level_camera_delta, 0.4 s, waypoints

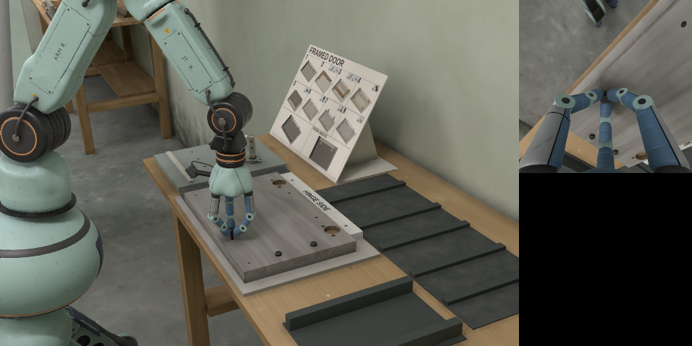R -94 652 1169, -6 100 0, 78 5 62, 9, tips 0 -13 147, 10 6 146, -11 6 146. Base. Camera 699, -2 41 91, 100 5 0

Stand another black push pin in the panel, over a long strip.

R500504500500500500491t500508496i490495494m510494495 B500500500
